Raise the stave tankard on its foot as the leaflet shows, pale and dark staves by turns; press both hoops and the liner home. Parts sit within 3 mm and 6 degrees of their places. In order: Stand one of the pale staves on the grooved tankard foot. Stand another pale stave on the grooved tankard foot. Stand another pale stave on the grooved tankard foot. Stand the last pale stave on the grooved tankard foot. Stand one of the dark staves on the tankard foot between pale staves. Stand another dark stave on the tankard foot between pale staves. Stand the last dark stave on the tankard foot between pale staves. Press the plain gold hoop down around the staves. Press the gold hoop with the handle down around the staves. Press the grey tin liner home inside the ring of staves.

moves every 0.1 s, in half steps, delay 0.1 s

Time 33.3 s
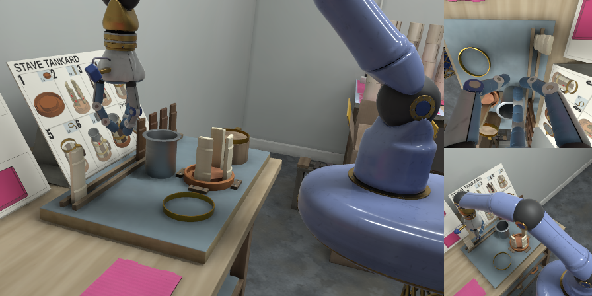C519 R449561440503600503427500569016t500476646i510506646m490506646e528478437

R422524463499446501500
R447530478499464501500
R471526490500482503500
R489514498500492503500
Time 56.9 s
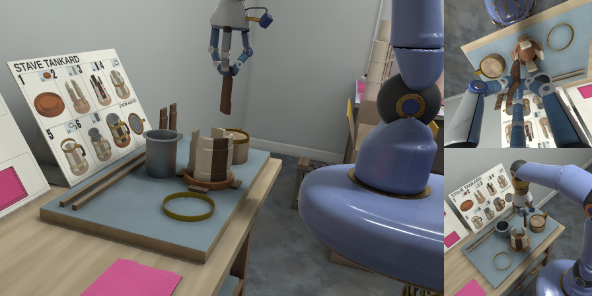C519 R507535478498600504408500460004t500482646i505503645m495503645e575453447

R516552485499492499500
R510570493
R503586497
R499592499
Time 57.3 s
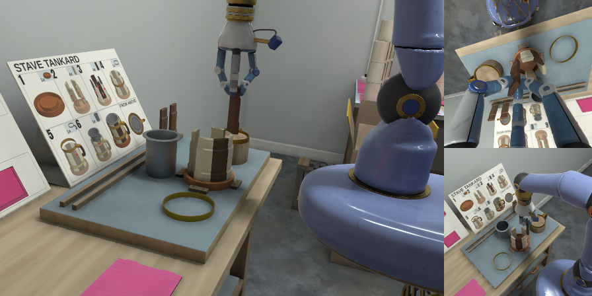C519 R511547475499600503411500455004t500482646i505503645m495503645e577452446

R499582499
R500562500
R500540500
R500522500
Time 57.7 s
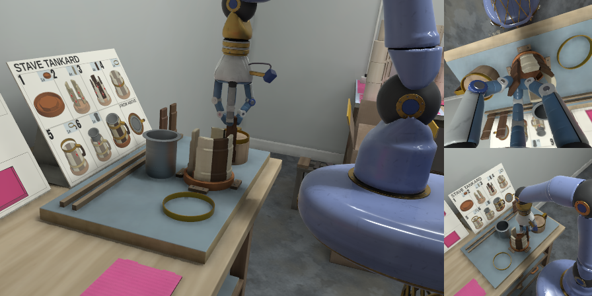C519 R510563475499600503410500455004t500482646i505503645m495503645e569454449

R500514500
R501512501500498500500
R501510501
R500506500
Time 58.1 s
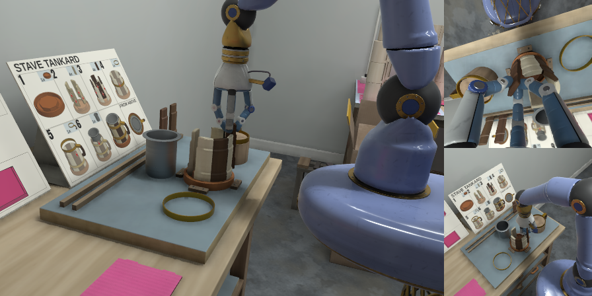C519 R510567475499600503411500455004t500482646i505503645m495503645e567455450

R500502500
hold
hold
R499500499501502501500
R497502494
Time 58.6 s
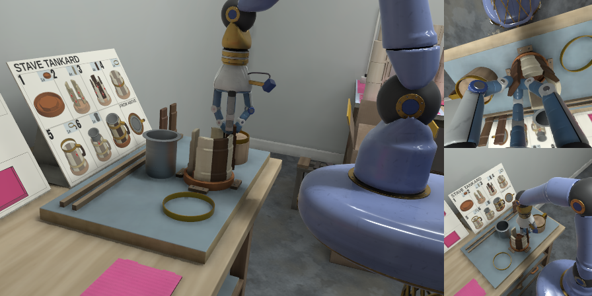C519 R510567475499600503411500455004t500482646i505503645m495503645e566455450

R495504493503502500500
R494504492501504499500
R494506495
R499508499
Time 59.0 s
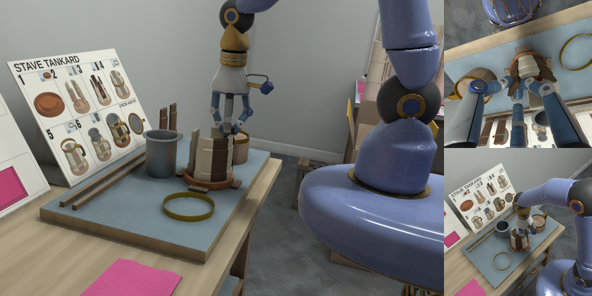C519 R509568474499600504410501457004t500482646i505503645m495503645e566455449

R500510500
R500510500501500501500
R499510499
R500508500
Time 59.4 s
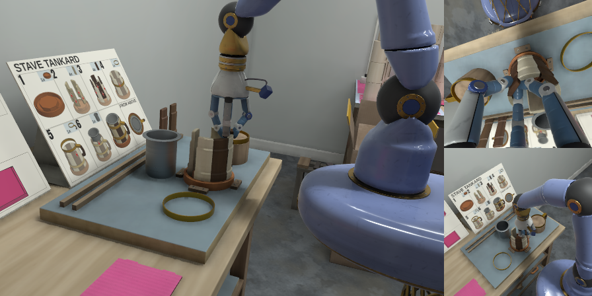C519 R509570474499600505410501457004t500482646i505503645m495503645e564456450

R500506500
R500506500
R500504500
hold
